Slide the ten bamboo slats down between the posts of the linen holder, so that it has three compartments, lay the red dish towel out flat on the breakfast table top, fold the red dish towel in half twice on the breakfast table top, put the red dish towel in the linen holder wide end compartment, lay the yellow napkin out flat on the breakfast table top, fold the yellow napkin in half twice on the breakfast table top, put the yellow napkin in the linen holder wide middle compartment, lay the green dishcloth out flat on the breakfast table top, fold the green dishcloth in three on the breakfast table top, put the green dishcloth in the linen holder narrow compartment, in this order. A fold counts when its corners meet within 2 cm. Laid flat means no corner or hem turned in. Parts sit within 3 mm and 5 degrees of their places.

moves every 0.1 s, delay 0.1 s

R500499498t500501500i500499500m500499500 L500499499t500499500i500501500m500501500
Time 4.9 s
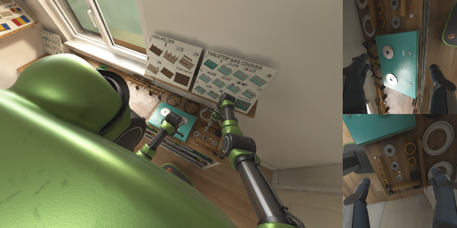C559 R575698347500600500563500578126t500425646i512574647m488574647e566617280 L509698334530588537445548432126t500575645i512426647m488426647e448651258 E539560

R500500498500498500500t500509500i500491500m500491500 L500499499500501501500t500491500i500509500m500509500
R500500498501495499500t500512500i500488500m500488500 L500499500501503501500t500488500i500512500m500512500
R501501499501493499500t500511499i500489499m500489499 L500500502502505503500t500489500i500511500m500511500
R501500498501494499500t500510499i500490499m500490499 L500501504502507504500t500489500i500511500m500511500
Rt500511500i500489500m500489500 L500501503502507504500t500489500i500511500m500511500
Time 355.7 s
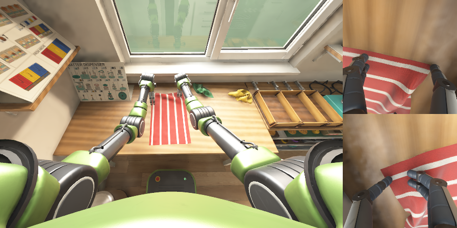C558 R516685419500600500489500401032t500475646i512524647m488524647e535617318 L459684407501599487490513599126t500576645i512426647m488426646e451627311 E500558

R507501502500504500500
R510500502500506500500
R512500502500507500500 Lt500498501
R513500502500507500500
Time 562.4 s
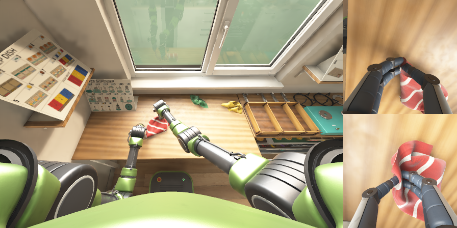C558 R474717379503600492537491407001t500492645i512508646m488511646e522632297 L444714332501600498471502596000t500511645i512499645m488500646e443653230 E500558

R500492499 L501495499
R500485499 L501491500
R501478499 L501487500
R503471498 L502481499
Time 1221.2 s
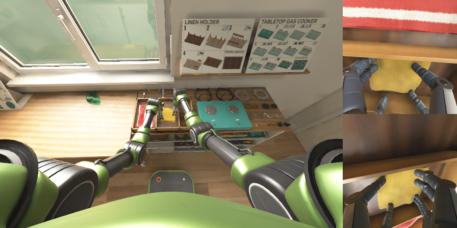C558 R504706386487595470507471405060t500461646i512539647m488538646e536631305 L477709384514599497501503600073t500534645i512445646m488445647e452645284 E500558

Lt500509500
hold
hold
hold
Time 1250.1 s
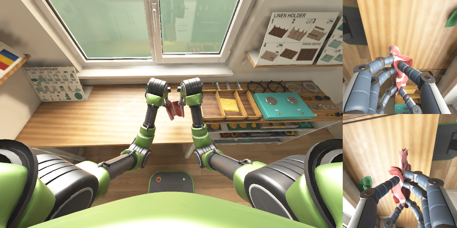C558 R514646367486599507500507400005t500491643i512516645m488510647e543646282 L491646366515599507501492600001t500503644i512480645m488490648e459646282 E500558

B491532499
B494523499
B496513500
hold
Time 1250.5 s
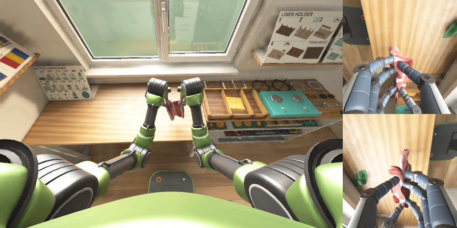C558 R514646367486599507500507400005t500491643i512516645m488510647e543646282 L492646367515599507501492600001t500503644i512480645m488490648e459646282 E500558

hold
hold
hold
hold
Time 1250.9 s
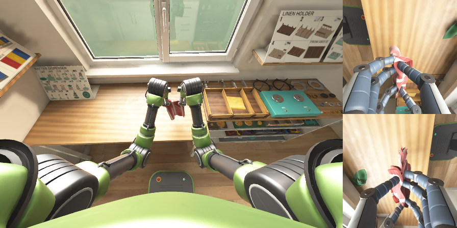C558 R514646367486599507500507400005t500491643i512516645m488510647e542646281 L491647366514599507501493600001t500503644i512480645m488490648e457646281 E500558

hold
hold
hold
hold
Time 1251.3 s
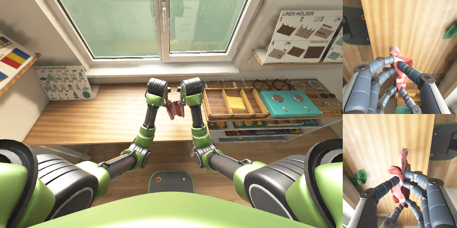C558 R514646367486599507500507400005t500491643i512516645m488510647e542646281 L491646366514599507501492600001t500503644i512480645m488490648e458646281 E500558

hold
hold
hold
hold
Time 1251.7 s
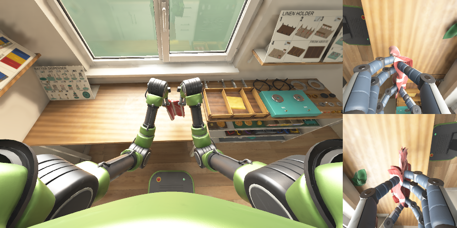C558 R514646367486599507500507400005t500491643i512516645m488510647e542646281 L491647366514599507501493600001t500503644i512480645m488490648e458646281 E500558

R500501492 L499501492
R501504485499499500500 L499504484499500500500
R501509474498499500500 L500510473498500500500
R502512465497499500500 L500514464497499500500
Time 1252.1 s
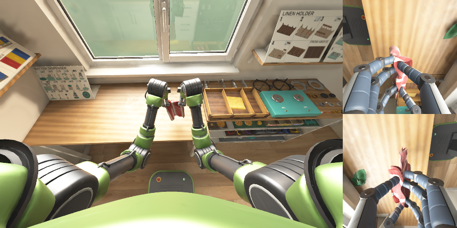C558 R514647365486599507500507400005t500491643i512516645m488510647e542647280 L491647365514599507501493600001t500503644i512480645m488490648e457646280 E500558

R501514459497499500500 L501516459497499500500
R501515456497498500500 L501516456496499500500
R501515455497498500500 L501515457496500501500
R500516455496498500500 L501514457496500501500
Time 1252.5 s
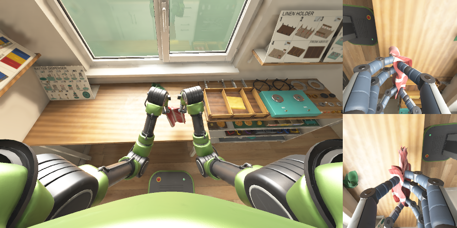C558 R514651354486599504502504400005t500491643i512516645m488510647e545650271 L491652353514599504500496600001t500503644i512480645m488490648e455650271 E500558

R499515455495499500500 L501514455496500500500
R499515454495499500500 L500514453495500500500
R500514452495499500500 L500514451495500500500
R500515449495499500500 L500514450494500500500
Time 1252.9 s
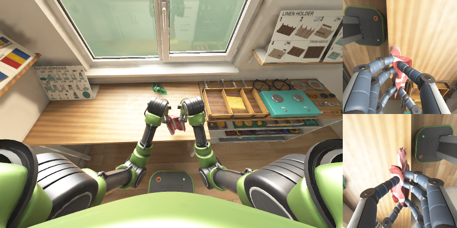C558 R514656340486599499503500400005t500491643i512516645m488510647e548653259 L491656340514599500500500600001t500503644i512480645m488490648e452653261 E500558

R501516450495499500500 L501515450494501500500
R500517454494499500500 L502517453494501500500
R501518461494499499500 L501519460495501500500
R500520469495499499500 L500521468495501500500
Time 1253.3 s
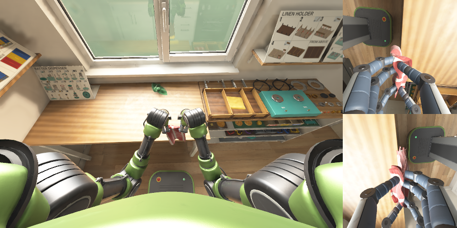C558 R514661325486599494504495400005t500491643i512516645m488510647e553654247 L492661324514599494501506600001t500503644i512480645m488490648e446654250 E500558

R501524476496500500500 L500524476
R501529481496500500500 L501528482496500500500
R501534484 L501533486497500500500
R502536487497499500500 L501535490497500500500
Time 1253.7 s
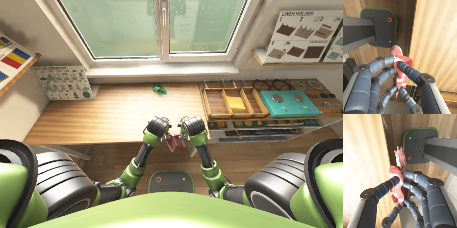C558 R515668316486598489505489401005t500491643i512516645m488510647e558654238 L492669316514599490501510599001t500503644i512480645m488490648e441654242 E500558

R502534490 L501534493
R501528493 L501529495
R501518496 L500520497
hold
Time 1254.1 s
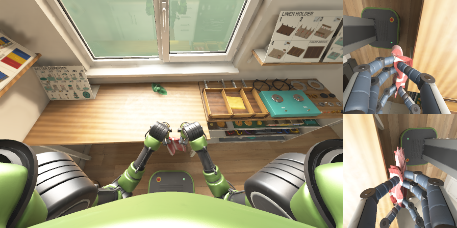C558 R515679313487598486506487401005t500491643i512516645m488510647e561653232 L492679313514598487501513599001t500503644i512480645m488490648e438654238 E500558

R500503499 L500503499
hold
hold
hold
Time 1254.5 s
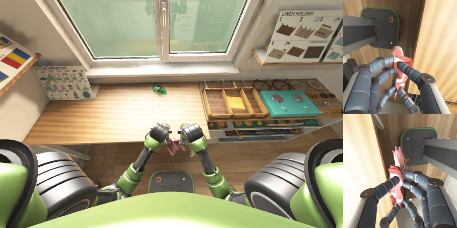C558 R515682313487598486506487401005t500491643i512516645m488510647e561653231 L493682313514598487501513599001t500503644i512480645m488490648e437654237 E500558

hold
hold
hold
hold
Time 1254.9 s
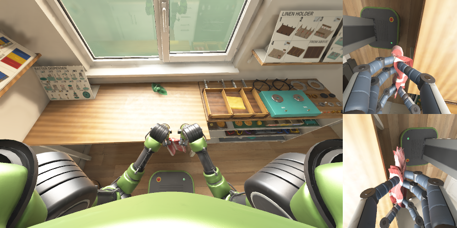C558 R515682313487598486506487401005t500491643i512516645m488510647e561653231 L493682313514598487501513599001t500503644i512480645m488490648e437654237 E500558

hold
hold
R500506499 L500506500499500500500
R500513500499500500500 L499513500
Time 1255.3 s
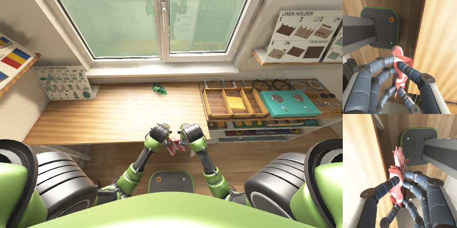C558 R515682313487598486506487401005t500491643i512516645m488510647e561653231 L493682313514598487501513599001t500503644i512480645m488490648e437654237 E500558

R500523502 L499524502498501500500
R500529504498500500500 L498531503
R500532506498500500500 L499532505498501500500
R500531507498500500500 L499530506498500500500
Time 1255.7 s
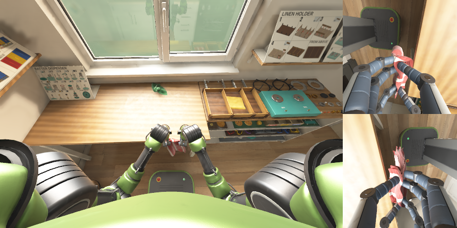C558 R515686313487598485506486401005t500491643i512516645m488510647e562653231 L492686313514598485502515599001t500503644i512480645m488490648e437654236 E500558

R499526509498500500500 L499526509
R498522512498500500500 L499522511498500500500
R498518516498500500500 L499519516
R499517520498500500500 L498516521498500500500
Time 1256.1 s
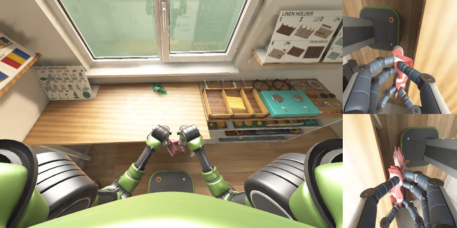C558 R515697316487597482506483402005t500491643i512516645m488510647e560653232 L492697316513598483502517598001t500503644i512480645m488490648e438654237 E500558

R500515524498499500500 L498513525498500500500
R501513527 L499511528
R500510528500500500500 L499509529
R499507528501500500500 L499508530502500500500
